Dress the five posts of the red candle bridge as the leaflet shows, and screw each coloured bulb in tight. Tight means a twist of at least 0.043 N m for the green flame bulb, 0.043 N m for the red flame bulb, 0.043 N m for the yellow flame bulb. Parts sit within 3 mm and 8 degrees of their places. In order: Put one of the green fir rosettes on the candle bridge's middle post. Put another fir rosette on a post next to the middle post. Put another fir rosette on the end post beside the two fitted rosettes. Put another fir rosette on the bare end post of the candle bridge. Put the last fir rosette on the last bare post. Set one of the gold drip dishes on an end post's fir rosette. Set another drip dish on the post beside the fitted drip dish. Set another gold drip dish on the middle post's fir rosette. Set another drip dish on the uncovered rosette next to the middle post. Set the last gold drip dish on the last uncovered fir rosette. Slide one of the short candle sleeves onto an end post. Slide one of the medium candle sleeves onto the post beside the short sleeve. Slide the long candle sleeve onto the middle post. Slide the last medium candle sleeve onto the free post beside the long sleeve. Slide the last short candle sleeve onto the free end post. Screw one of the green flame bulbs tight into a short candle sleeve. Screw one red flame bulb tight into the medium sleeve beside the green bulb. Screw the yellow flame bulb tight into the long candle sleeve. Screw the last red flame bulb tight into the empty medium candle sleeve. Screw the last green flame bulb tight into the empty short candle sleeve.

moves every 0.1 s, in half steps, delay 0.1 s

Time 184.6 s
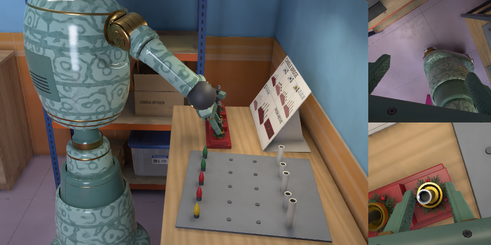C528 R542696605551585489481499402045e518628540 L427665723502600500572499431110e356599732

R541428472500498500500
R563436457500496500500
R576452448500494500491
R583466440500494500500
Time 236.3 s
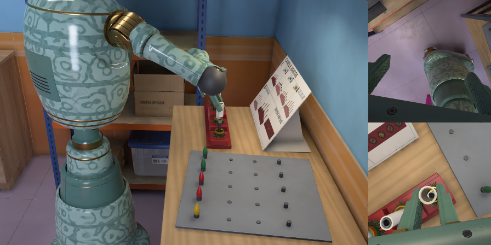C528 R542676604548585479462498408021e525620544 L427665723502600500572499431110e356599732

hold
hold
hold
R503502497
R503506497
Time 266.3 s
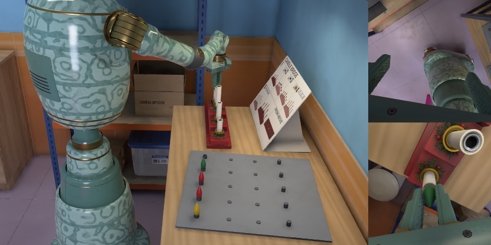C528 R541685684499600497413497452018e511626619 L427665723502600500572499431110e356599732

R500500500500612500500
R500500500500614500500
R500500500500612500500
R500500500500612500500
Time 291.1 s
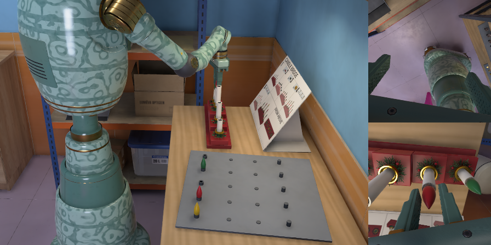C528 R540675665497600501452498588027e505626602 L427650723503600501572498431110e355584730

R500498497500386500500
R499500499500388500500
R500498500500386500500
R500498500500386500500
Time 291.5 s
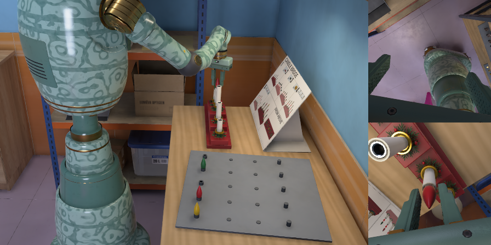C528 R540675664497600498406498534027e508625601 L427650722503600501572499431110e355584730

R501500499500386500500
R499500499500388500500
R499498499500386500500
R500498500500386500500
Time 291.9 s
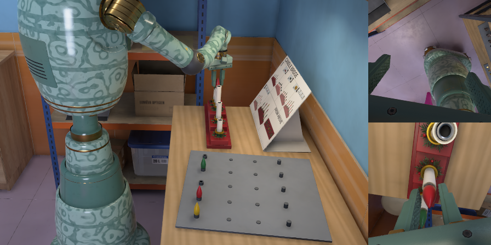C528 R541674664499600496418498443027e511623599 L427650723503600501572499431110e355584730

R500500500500388500500
R500500500500386500500
R500498500500386500500
R501498499500386500500
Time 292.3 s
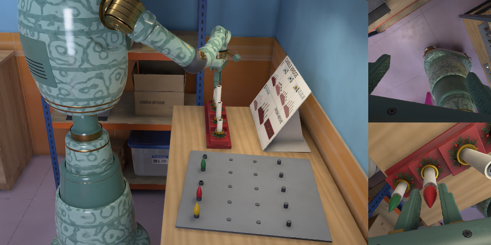C528 R541674664502600497486497401027e513621599 L427650723503600501572499431110e355584730

R499498499500386500500
R499498499500388500500
R499500499500386500500
R500500500501386501500
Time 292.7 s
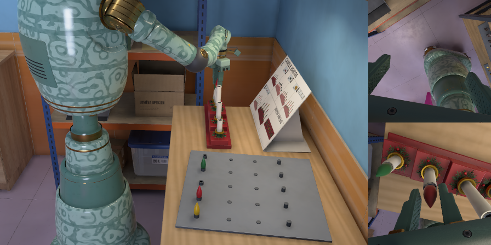C528 R542674665504600499564497423027e514620598 L427650723503600501572499431110e355584730

R500500500501390501500
R500498500500408500500
R500498500500432500500
R500498500500464500500
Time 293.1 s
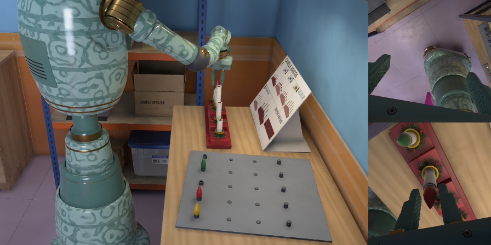C528 R542674665503600502598498480027e515619597 L427650723503600501572499431110e355584730

hold
hold
R499500499500500500487
hold
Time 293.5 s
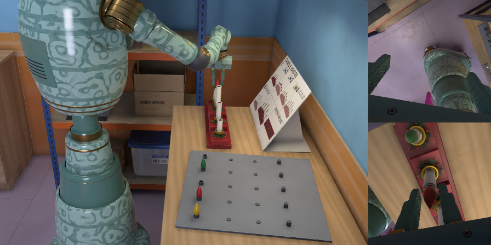C528 R542674665503600502599498486022e515619597 L427650723503600501572499431110e355584730

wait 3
R499500499500500500494
hold
hold
R499500499500546500500
R499500499500594500500
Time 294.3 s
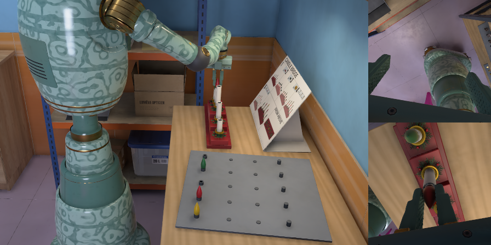C528 R542674665503600502597497474018e515619597 L427650723503600501572499431110e355584730

R499500499500612500500e492510503
R499500499500614500500
R499500499500612500500
R499500499500614500500
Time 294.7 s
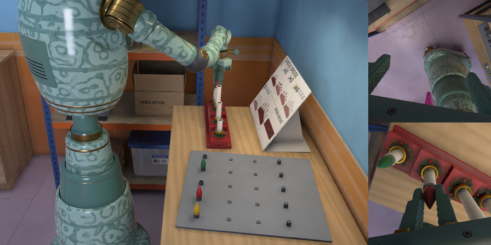C528 R542674664503600499546498411018e514621598 L427650723503600501572499431110e355585730

R497500500500614500500
R497500500500614500500
R497500500500614500500
R497500500500614500500
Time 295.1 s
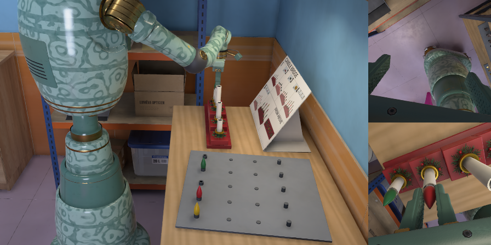C528 R541675664502600497464498407018e512622598 L427650722503600501572499431110e355585730

R497500500500612500500
R497498500500614500500e488508508
R499500501500614500500
R499500501500614500500
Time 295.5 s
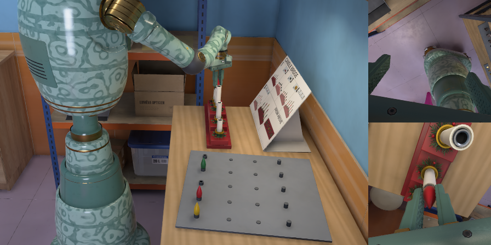C528 R541675664499600496407498463018e510623599 L427650722503600501572499431110e355584730

R499500501500614500500
R499500501500614500500
R499500501500614500500
R500500503503612500500
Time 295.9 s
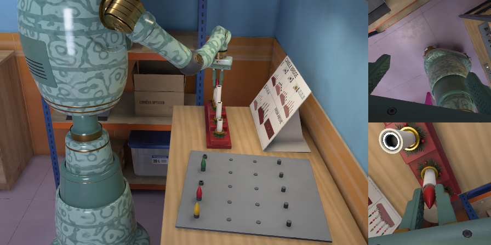C528 R540675664497600498411498545018e508625601 L427650722503600501572499431110e355584730

R500500503501614499500
R501500501500614500500
R501498501500614500500
R501498501501614499500
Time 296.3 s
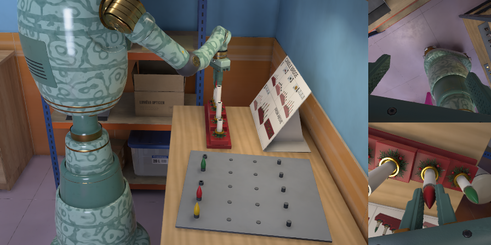C528 R540675665496600501473498596018e505626603 L426650722503600501572499431110e355584730

R501498501501614499500
R501498501501610499500
R501498501501592499500
R501498501501558499515
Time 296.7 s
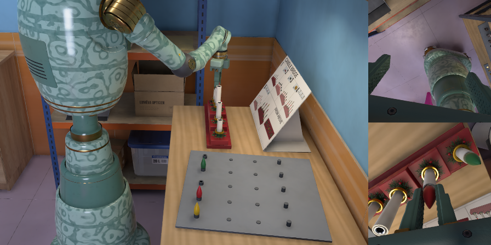C528 R541675665498600503542498591018e502628605 L426650723503600501572499431110e355584730

R500498500500490500509
R500498500500424500500
R501500499500392500500
R501500499500386500500
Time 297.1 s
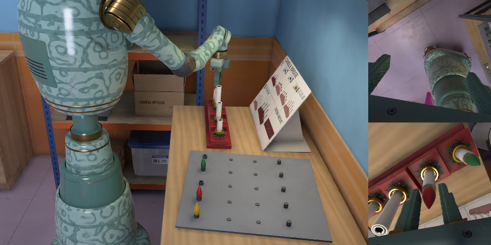C528 R541675665498600502513498599027e503627604 L427650723503600501572498431110e355584730

R500500500501386501500
R499498499501386501500
R499498499500386500500
R500500500500386500500
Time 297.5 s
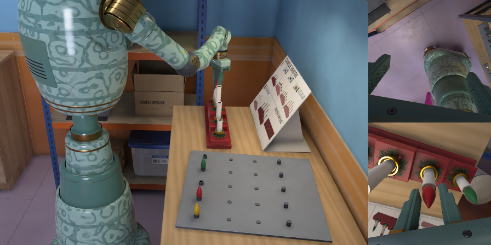C528 R540675665496600500443498582027e506626602 L427650723503600501572498431110e355584730

R500500500500386500500
R501498499500386500500
R500498500500388500500
R499498499500388500500
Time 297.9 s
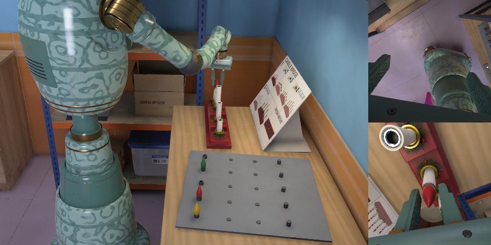C528 R541675664498600497400498503027e509624600 L427650723503600501572499431110e355584730

R499500499501386501500
R500500500500386500500
R501498499500386500500
R500498500500388500500
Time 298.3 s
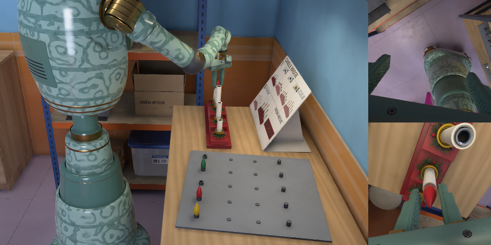C528 R541675664500600496431497428027e511622599 L427650723503600501572499431110e355584730

R500498500500386500500
R499500499500386500500
R501500499500386500500
R501498499500388500500
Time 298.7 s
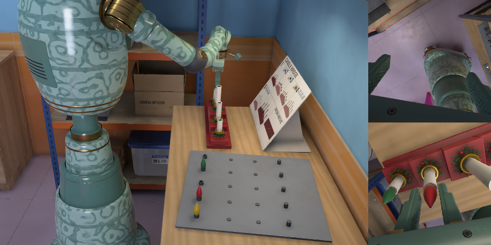C528 R542675664503600497508497400027e513621598 L427650723503600501572499431110e355584730

R499498499500386500500
R497500500501386501500
R500500500501386501500
R501498499500390500500
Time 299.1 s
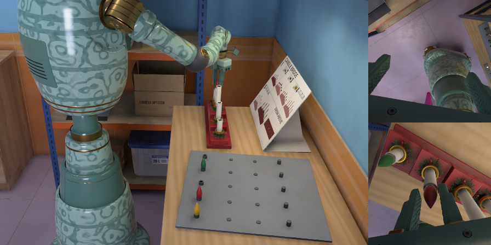C528 R542675665503600501579498439027e514620597 L427650723503600501572499431110e355584730

R500498500500408500500
R499498499500432500500
R499498499500462500500
hold
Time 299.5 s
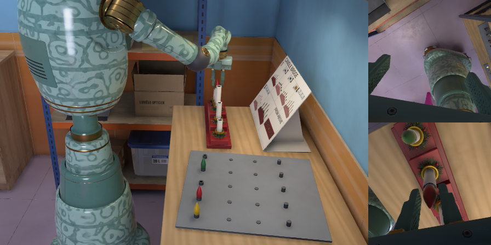C528 R542675665503600502599497484027e515619597 L427650723503600501572499431110e355584730

hold
R500500500500502500487
hold
hold
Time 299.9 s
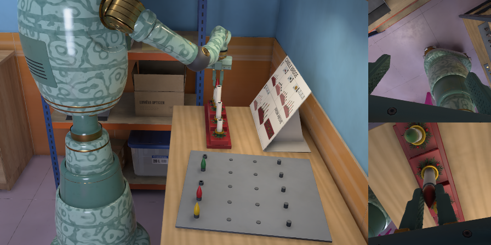C528 R542675665503600502599498486018e515619597 L427650722503600501572499431110e355584730

hold
R500500500500500500494
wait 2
R500500500501544499500
R500500500501590499500
R500500500500610500500
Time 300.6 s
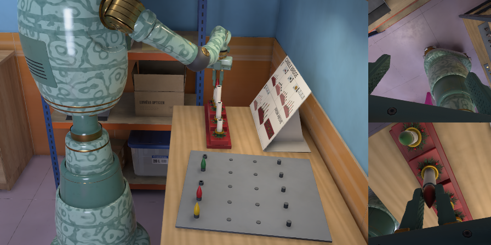C528 R542675665503600501590498456018e515619597 L427650722503600501572499431110e355584730

R500500500500610500500e490510505
R500500500500612500500
R500500500500612500500
R500500500500610500500
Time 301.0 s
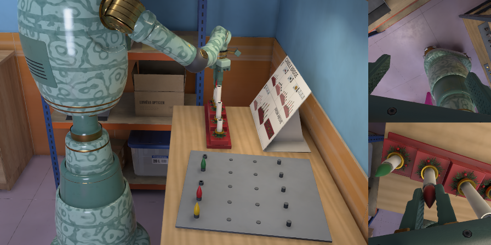C528 R542675664503600498529498404018e513621598 L427650722503600501572499431110e355585730

R500500500500610500500
R500500500500610500500
R500500500500610500500
R500500500500612500500
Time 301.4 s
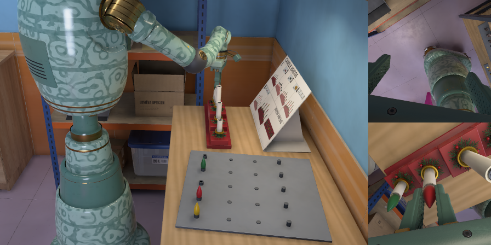C528 R541675664501600497451498413018e512622598 L427650722503600501572499431110e355585730

R500500500500612500500
R500500500500612500500
R500500500500610500500
R499500501500610500500
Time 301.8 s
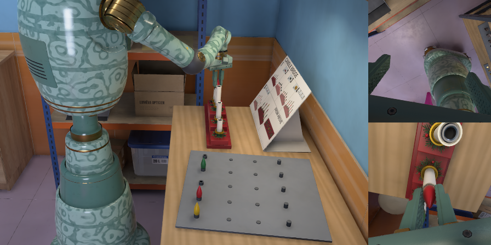C528 R541675664499600497406498467018e511623599 L427650722503600501572499431110e355585730

R499500501500610500500
R499500501500610500500e484510509
R500500500500610500500
R500500500500612500500
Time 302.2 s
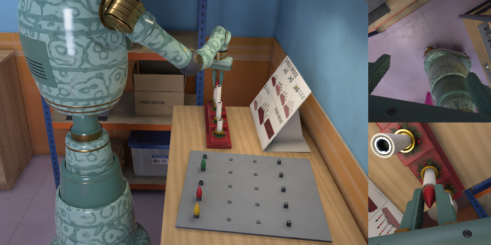C528 R540675664497600499416498554018e508625601 L427650722503600501572499431110e355584730

R500500500500612500500
R499500501500612500500
R497500500501606501500
R497500500503582500500
